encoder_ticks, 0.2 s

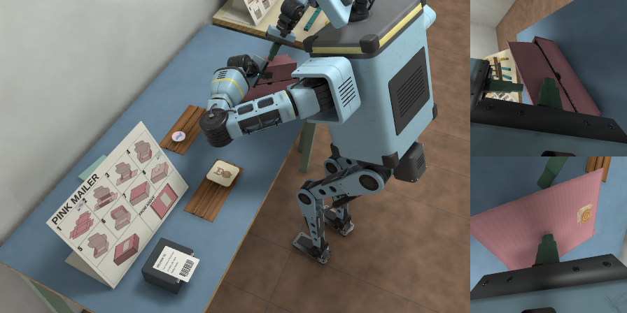R joints 135 28 -119 116 -84 38 -52, 445 -21 931, 9 44 -89, 69 62 38, 0. L joints 87 53 -74 124 -83 52 -125, 391 74 919, -6 -73 -68, 5 68 -73, 0. Torso joints 418. Base. Camera -399 1171 2041, 42 -48 -77, -75 -66 0
3587,2368,690,3364,1092,2483,1452,0,3036,2648,1210,3454,1101,2644,630,0,418,0,0,2048

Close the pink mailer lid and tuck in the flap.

3582,2366,687,3363,1085,2478,1456,0,3028,2649,1206,3452,1094,2638,626,0,418,0,0,2048
